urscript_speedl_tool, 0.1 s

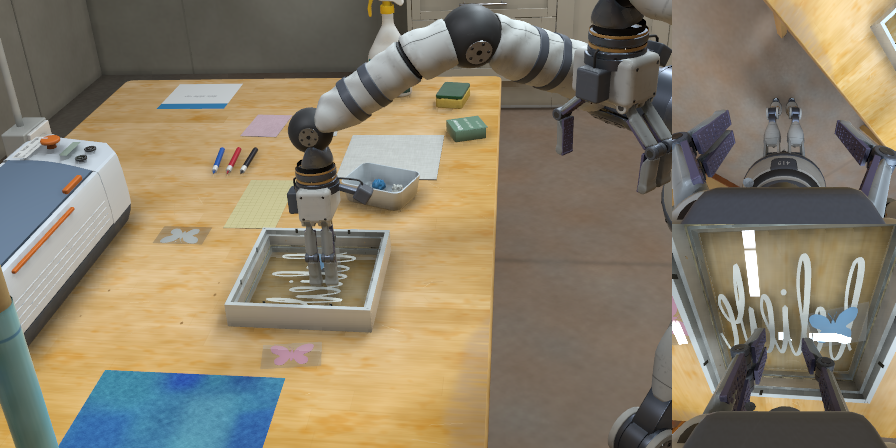R -70 730 1181, 2 100 -8, 18 7 98, 46. L 289 465 930, 0 100 0, -57 0 82, 120. Camera 773, -4 48 87, 100 8 0

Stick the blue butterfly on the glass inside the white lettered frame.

speedl(in_tool([0.024, 0.075, -0.001, -0.12, 0.04, -0.30]), a=5) # right
rq_move(157) # right
speedl(in_tool([0.000, 0.001, 0.000, 0.00, 0.00, 0.00]), a=5) # left
rq_move(0) # left
